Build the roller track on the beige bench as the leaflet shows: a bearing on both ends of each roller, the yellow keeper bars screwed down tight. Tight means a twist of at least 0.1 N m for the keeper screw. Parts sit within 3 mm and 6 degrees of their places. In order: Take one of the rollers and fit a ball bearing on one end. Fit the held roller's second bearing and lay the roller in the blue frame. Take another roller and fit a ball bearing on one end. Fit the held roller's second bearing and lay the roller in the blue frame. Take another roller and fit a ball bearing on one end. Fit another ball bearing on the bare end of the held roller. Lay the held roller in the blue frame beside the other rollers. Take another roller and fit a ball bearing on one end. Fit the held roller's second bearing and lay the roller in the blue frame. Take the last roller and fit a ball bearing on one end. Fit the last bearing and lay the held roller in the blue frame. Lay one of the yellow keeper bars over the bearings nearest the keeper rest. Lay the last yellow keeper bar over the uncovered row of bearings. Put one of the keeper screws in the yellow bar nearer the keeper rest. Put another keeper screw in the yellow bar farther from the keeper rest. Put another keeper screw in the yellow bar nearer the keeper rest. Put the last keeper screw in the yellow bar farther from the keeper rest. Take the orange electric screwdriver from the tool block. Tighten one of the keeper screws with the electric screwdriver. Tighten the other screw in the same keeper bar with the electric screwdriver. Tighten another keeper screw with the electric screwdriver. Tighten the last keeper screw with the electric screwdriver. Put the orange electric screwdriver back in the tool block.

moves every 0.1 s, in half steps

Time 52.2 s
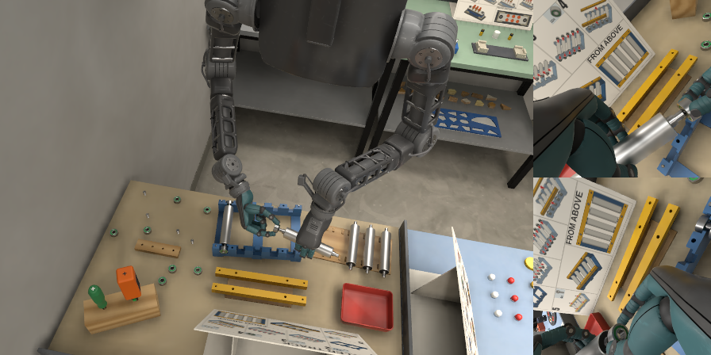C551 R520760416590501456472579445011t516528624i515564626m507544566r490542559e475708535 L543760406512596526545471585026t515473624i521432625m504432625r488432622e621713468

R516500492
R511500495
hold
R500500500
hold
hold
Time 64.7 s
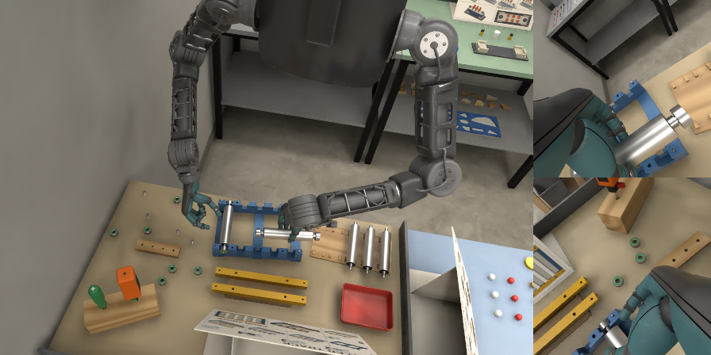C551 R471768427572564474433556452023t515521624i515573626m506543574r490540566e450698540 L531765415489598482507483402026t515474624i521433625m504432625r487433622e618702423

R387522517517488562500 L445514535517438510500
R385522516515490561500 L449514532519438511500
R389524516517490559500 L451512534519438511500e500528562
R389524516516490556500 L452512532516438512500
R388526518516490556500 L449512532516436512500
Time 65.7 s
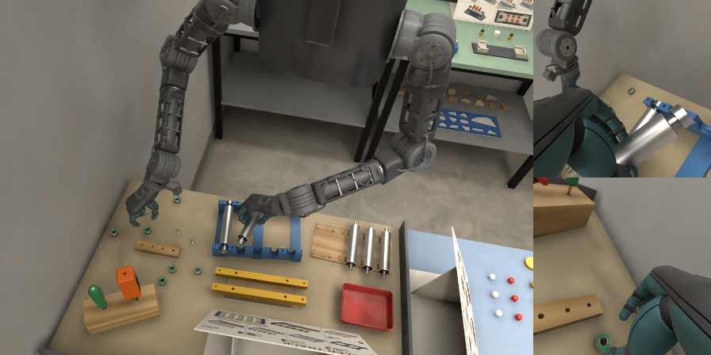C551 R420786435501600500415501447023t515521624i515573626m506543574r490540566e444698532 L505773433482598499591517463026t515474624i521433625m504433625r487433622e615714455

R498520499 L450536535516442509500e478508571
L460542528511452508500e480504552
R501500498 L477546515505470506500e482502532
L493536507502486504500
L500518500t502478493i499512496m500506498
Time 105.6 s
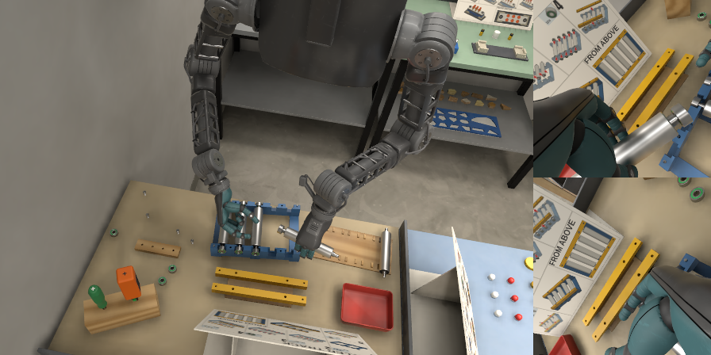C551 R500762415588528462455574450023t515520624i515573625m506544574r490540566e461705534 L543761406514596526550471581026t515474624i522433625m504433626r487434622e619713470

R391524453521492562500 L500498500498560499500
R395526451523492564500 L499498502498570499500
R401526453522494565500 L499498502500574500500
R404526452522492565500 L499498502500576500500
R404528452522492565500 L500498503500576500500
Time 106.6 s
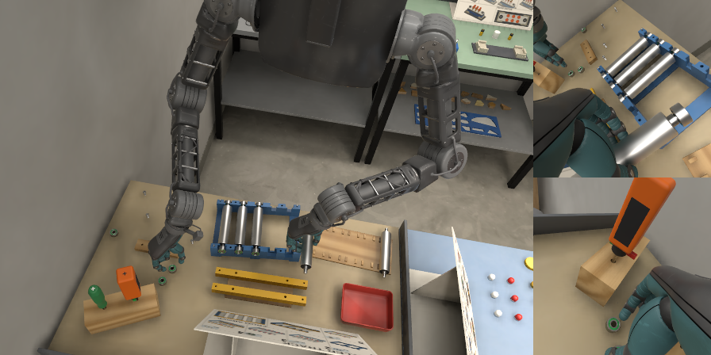C551 R447778394518598494410514459023t515520624i515573625m506544574r490540566e453709495 L544761406529596494594471484026t515474624i522433625m503433626r487434622e631706442

R461554482509496529500 L503500502499574502500e496486458
R486544495504498515500 L502500504500576500500
L505498504500576500500
L504498501499576502500
L504500501499574502500
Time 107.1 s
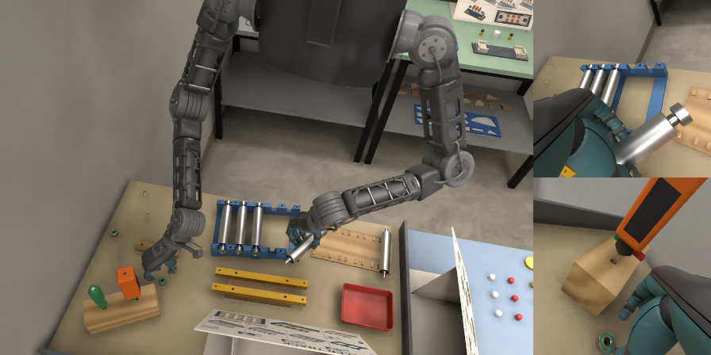C551 R439787391500600500409500458023t515520624i515573625m506544574r490540566e455708488 L545761406517596476560471426026t515474624i522433625m503433626r487434622e630702431

L503500502500574500500
L504498501500574500500
L506498499499576502500
L506498499499576502500
L506500499500574500500e485490477
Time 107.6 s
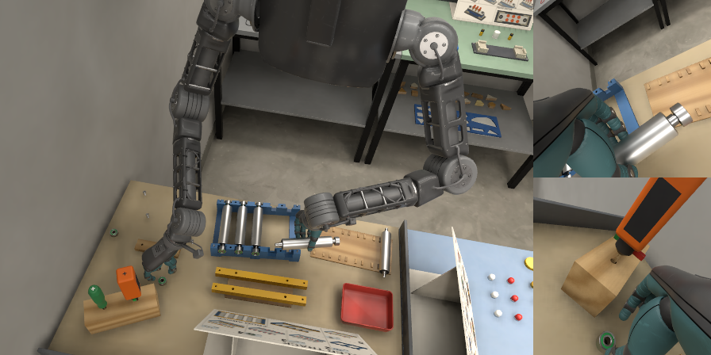C551 R439788391500600500409500458023t515520624i515573625m506544574r490540566e455708488 L545761406497595470502470404026t515474624i522433625m503433626r487434621e627699422

L504500498500570500500
L503500500500560500500
L503498500500546500500
L503498500500530500500
hold
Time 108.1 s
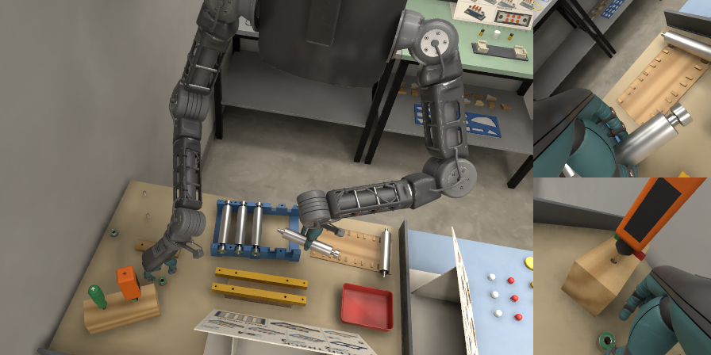C551 R439788391500600500409500458023t515520624i515573625m506544574r490540566e455708488 L546761406484596475458471414026t515474624i522433625m503433626r487434621e624696418

hold
hold
R497518500
R494536501
R496544502
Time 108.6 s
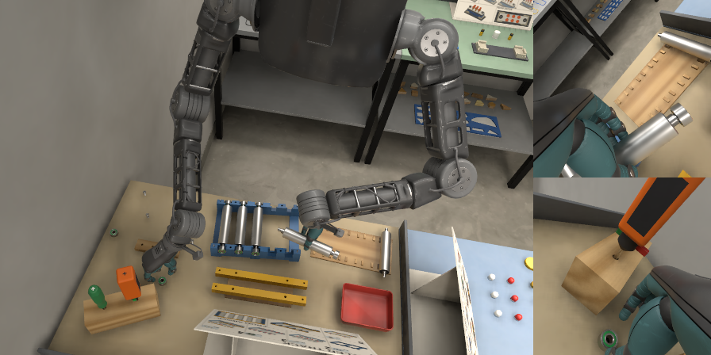C551 R439791391500600500409501458023t515520624i515573625m506544574r490540566e456708487 L546761405483596476457471415026t515474624i522433625m503433626r487434621e624696417

R497536500
R500528500
R500520500
R500512500
hold
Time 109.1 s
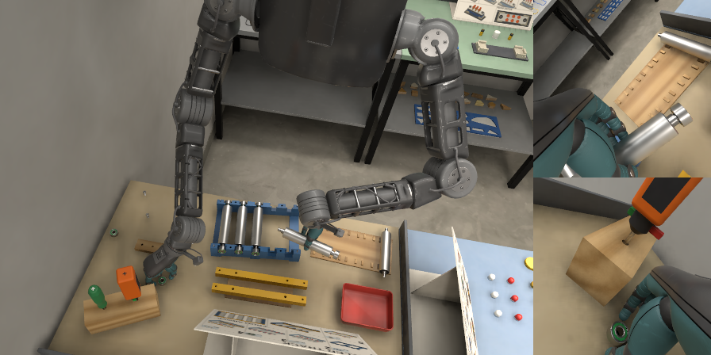C551 R438798391500600500409500458023t515520624i515573625m506544574r490540566e458709484 L546761406483596476457471415026t515474624i522433625m503433626r487434621e624696417

hold
hold
Rt501505500i500496500
hold
Rt500505500i500495500
Rt500504500i500495500
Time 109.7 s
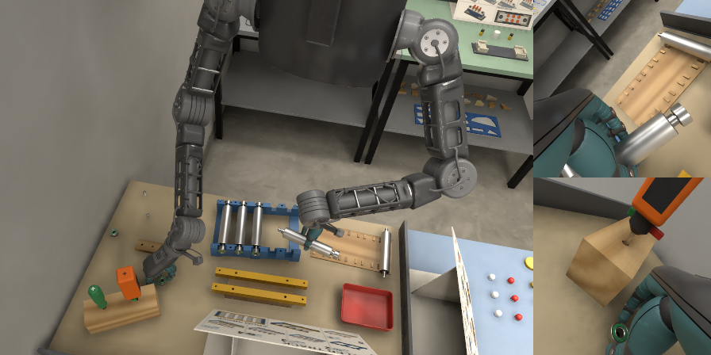C551 R438798391500600500409500458017t515526624i515570626m506544574r490540566e459709484 L546761405483595476457471414026t515474624i522433625m503433626r487434621e624696417

Rt500504500i500495500
Rt500504500i500494500
Rt499504500i500494500
Rt499500500i500496500
R500492503t500504499i501494498e490498503
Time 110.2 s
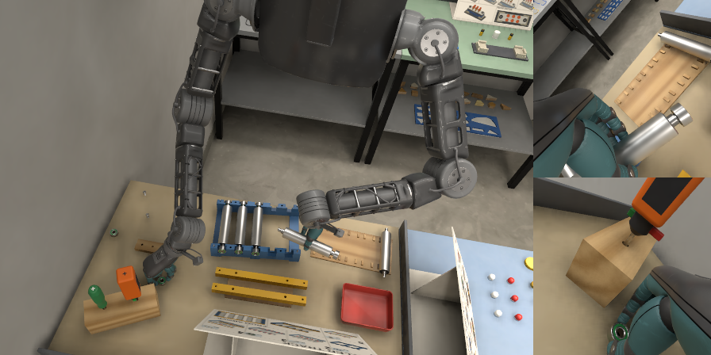C551 R438797391500600500409500458012t515528625i515566626m507544574r490540566e459709484 L546761405483595476457471415026t515474624i522433625m503433626r487434621e624696417

R502474504t501508498i501490497m500500498r500500497e483498513
R513450507497502490500t502513496i502489496m500500497
R533432516492504477500m500500497r500500497
R558428532487504461500t502513496i502489497m500500497r500500497
R580438546483506448500t501512497m500500497
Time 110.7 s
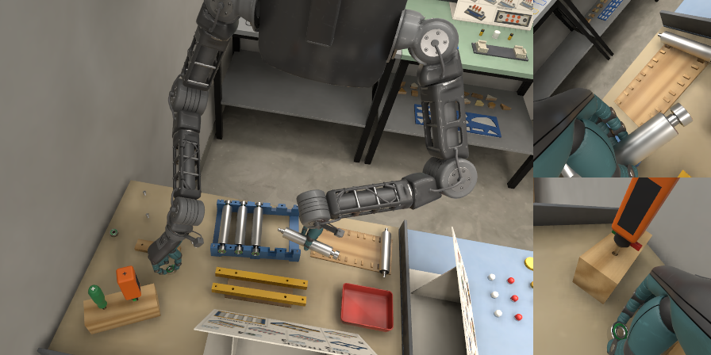C551 R447783395519598493410515459010t516530624i515565625m507544570r490540562e454709495 L546761405483596476457471414026t515474624i522433625m503433626r487434621e624696417

R593452552482506440500m500500497r500500497e491498595
R597460553480508436500e495494593
R594462551478508435500m500500497r500501497
R594464551478508435500
R595466549478508435500
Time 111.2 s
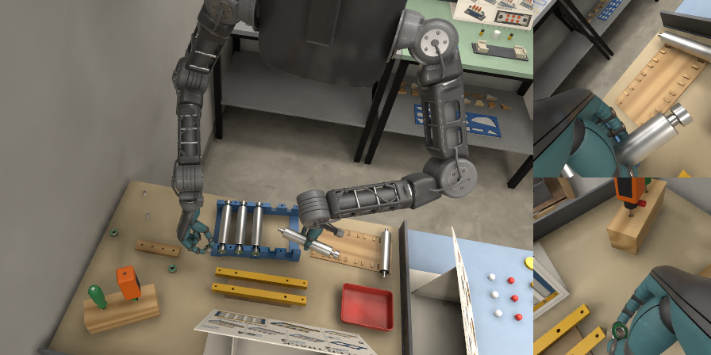C551 R474772408565571475426553458010t516530624i515565625m507544566r490541558e454708518 L546761405483596476457471414026t515474624i522433625m503433626r487434621e624696417

R595468549478508435500m500500497r500501498
R597468550478508435500
R601466551478508435500
R605468546479508438500 Lt497478493i498511497m501507497r501505498
R609472534481508444500e511490533
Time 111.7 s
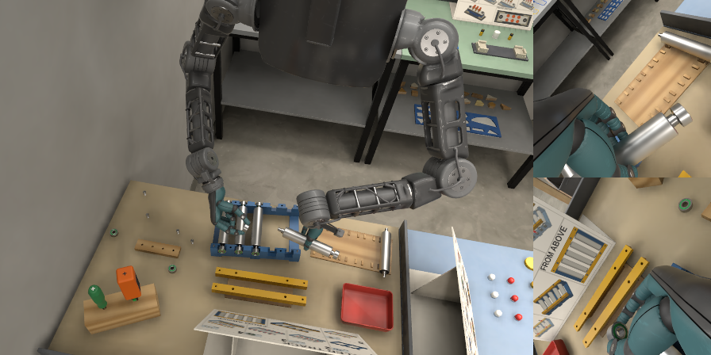C551 R500762419589521460460576449010t516530624i515565625m507544563r490542556e458703536 L546761406483596476457471414026t514474624i521433625m504433626r487434621e624696417

R596482518486506458500
R576492498492504474500
R547498490495502486500
R523500492
hold
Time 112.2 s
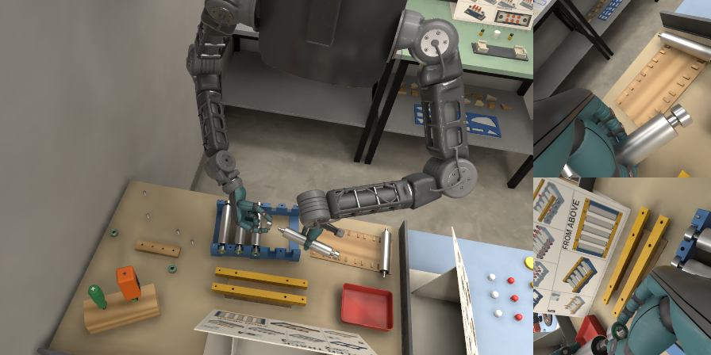C551 R514759419590503457471579446010t516530624i515565625m507544563r490542556e462705536 L546761405483596476457471414026t514474624i520433625m504433625r488433621e624696417

hold
hold
R516498495 Lt499478493r501505498
R530498489
R534498487
R523500489 Lr501504499
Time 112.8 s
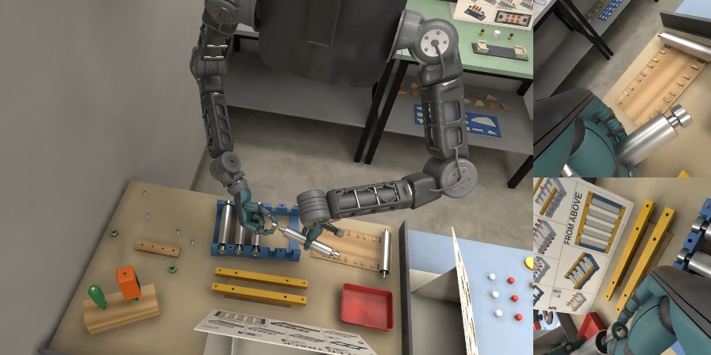C551 R519759418590503457472579446010t516530624i515565625m507544563r490542556e466706535 L546761405483596476457471414026t514474624i520433625m504433625r488433621e624696417

R516500492
R516500492
R511500495
hold
hold
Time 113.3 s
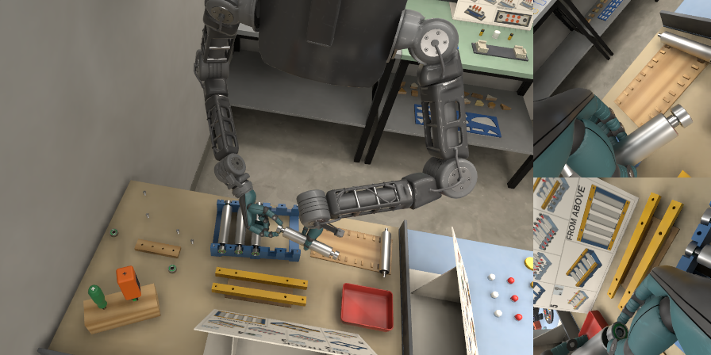C551 R522759416590503457471579446010t516530624i515565625m507544563r490542556e468707534 L546761405483596476457471414026t514474624i520433625m504433625r488433621e624696417

hold
Rt501508498i501491498m500501500r500501500
Rt500503499i500497499m500501500 Lt500478493i500511497r500503499
Rt500499500i500501500m500499500r500499500
Rt500497500i500503500m500499500r500499500
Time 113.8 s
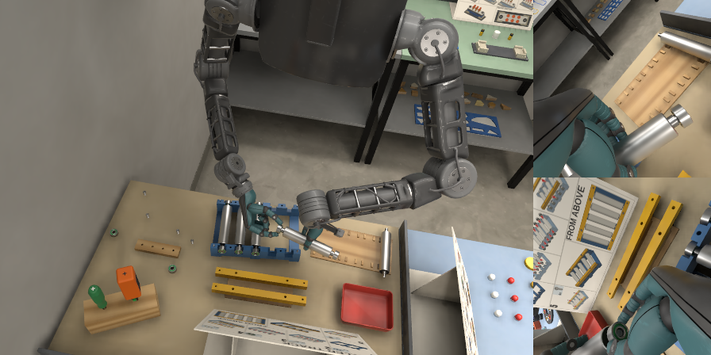C551 R522759416590503457471579446012t515529624i515567626m507544563r490542556e468707534 L546761405483596476457471414026t514474624i520433625m504433625r488433621e624696417

Rt500495500i500505500
Rt500492500i500507500m500500505r500499504
Ri500505500m500499507r500499505
Rt500496500i500502500m499500508r500499505
R497500500m499500506r500499506
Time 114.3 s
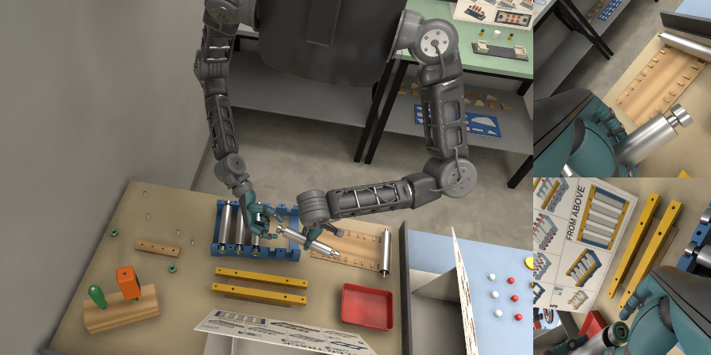C551 R522759416590503457471579446023t515521624i515574626m506543571r490541561e468707534 L546761405483596476457471414026t514474624i520433625m504433625r488433621e624696417

R480500508
R457500516502498504500m500500502
R421502517502492521500r500500502 Lt501478493
R398506508502484541500m500500501 L497500500500498500500
R389512489503478554500 L490504510503486502500
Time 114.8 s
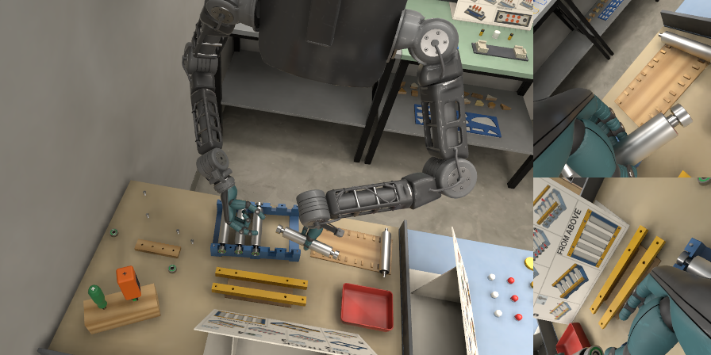C551 R505761419591521464461574445023t515520624i515574626m506543574r490540566e459704536 L545761406484596475458471414026t514474624i520433625m504433625r488433621e624696417

R393518474504476560500 L482508522509472504500
R400522467504476562500 L477512532514456508500
R406524466505476565500 L471514536516446509500
R412522468505476565500 L470516538517440510500
R415522468503476564500 L471514536519438508500
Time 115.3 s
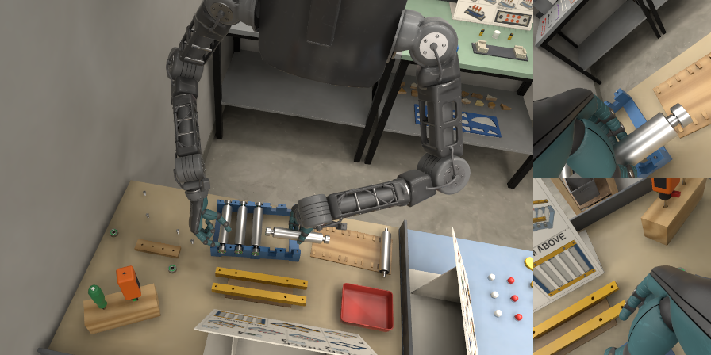C551 R480768412571568484439548436023t515520624i515574626m506543574r490540566e448703525 L539765414487597481500481402026t514474624i520433625m504433625r488433621e624701425

R417524467503476564500 L473514534519436508500
R416526466505476565500 L474514533517436510500
R415526468505476565500 L475514534519438511500
R412530468504476562500 L477514532519438511500
R412540468504476562500 L477514532517438510500
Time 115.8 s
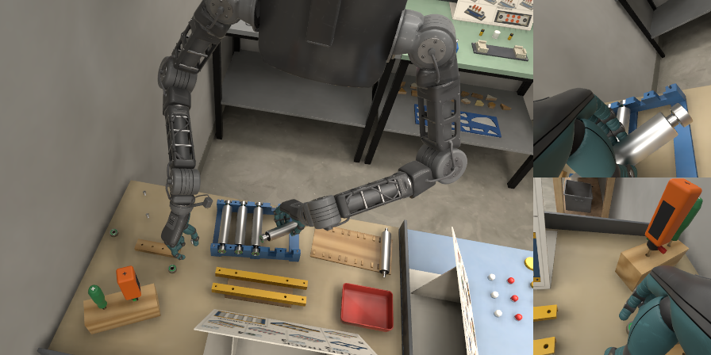C551 R456776405526597497437515424023t515520624i515574626m506543574r490540566e444704514 L532769423487599490554499416026t514474624i520433625m504433625r488433621e628706438

R418550470503478557500 L475514531517438510500
R446554479502484541500 L477514532517438510500e514514577
R474550491502492524500 L475516534517438510500e509514583
R496532499500496510500 L476522537517438510500
L475526534517438510500
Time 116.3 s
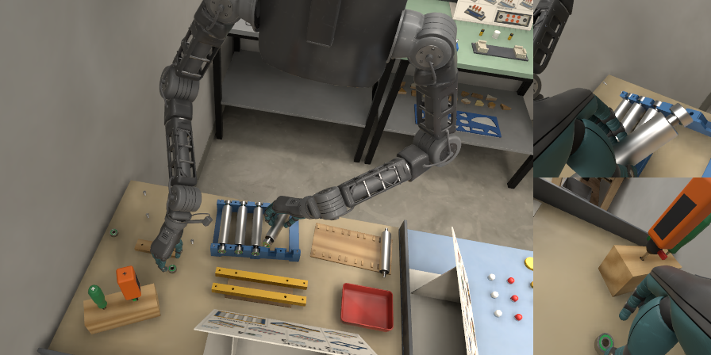C551 R445787401500600501443500418023t515520624i515574626m506543574r490540566e446706505 L526774432483598498589515457026t514474624i520433625m504433625r488433621e632709457

L476532530517440510500t502478493i500511497r499503499
R500500500 L478538526516444509500
L487542518511460505500
L496538509505478504500
L500524500
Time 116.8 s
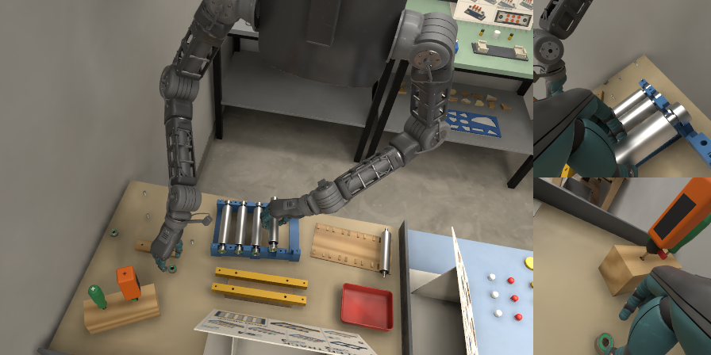C551 R445787401500600500443500418023t515520624i515574626m506543574r490540566e446706506 L522784437478597501597522493026t515474624i521433625m504433625r487433621e629710473

hold
hold
hold
hold
L499516502497502500500
L499530504494502501500e489502502
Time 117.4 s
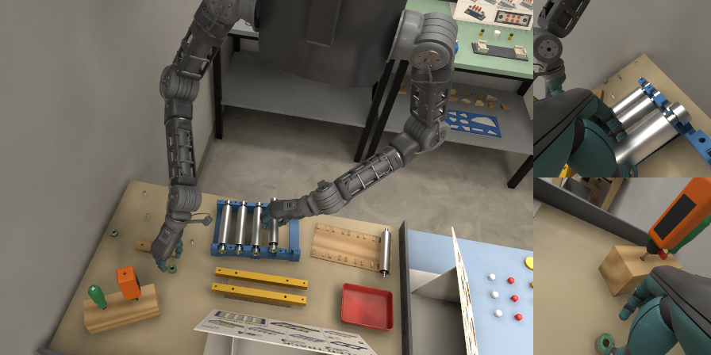C551 R445787401500600500443500418023t515520624i515574626m506543574r490540566e446706506 L522785437477597500597523492026t515474624i521433625m504433625r487433621e629711472

L499532504496502499500
L498524503
L500518500
L498514499
L498508499t500478493
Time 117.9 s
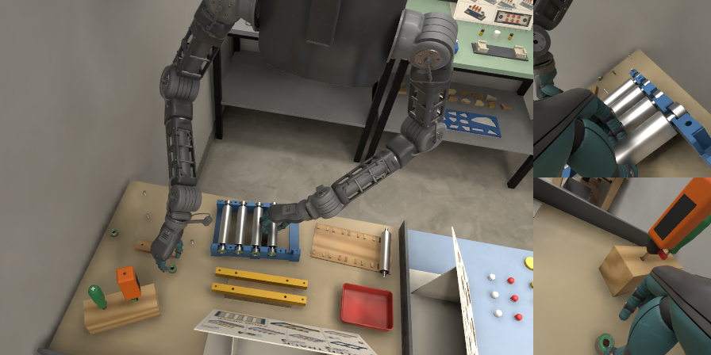C551 R445787401500600500443500418023t515520624i515574626m506543574r490540566e446706506 L522792438478597498597522491026t515474624i521433625m504433625r487433621e626711472

L498502499
hold
hold
L500500500t500489497i500506499m500504499r500501500
L503496500t501500500i500501500m500501500r500501500
L506472499t500502500i500498500m500498500r500498500
